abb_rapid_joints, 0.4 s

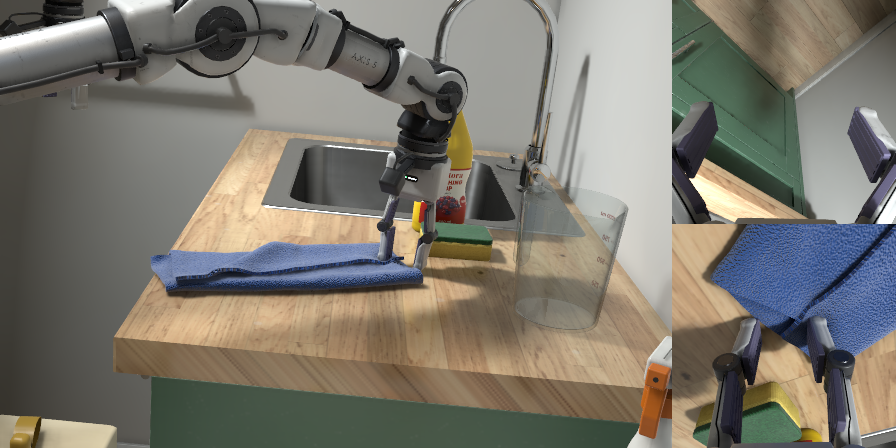R joints 112 14 40 -3 -73 -37, 718 -392 21, -2 5 -100, -42 91 6, 36. L joints 147 0 97 0 -50 0, 563 248 107, 0 0 -100, 0 100 0, 96. Torso joints 606. Camera -123 -1124 412, 66 68 -31, 73 -68 9
T_ROB_R: MoveAbsJ [111.9,14.1,40.2,-2.6,-72.6,-36.9], vmax, fine, tool0;
T_ROB_R: g_MoveTo 35.9;
T_ROB_L: MoveAbsJ [146.9,0.0,97.1,-0.1,-49.7,0.1], vmax, fine, tool0;
T_ROB_L: g_MoveTo 96.0;
Set_torso [606.1];

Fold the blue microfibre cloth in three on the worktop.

T_ROB_R: MoveAbsJ [113.3,13.6,43.6,-2.8,-70.7,-36.0], vmax, fine, tool0;
T_ROB_R: g_MoveTo 16.2;
T_ROB_L: MoveAbsJ [146.9,0.0,97.0,-0.1,-49.8,0.1], vmax, fine, tool0;
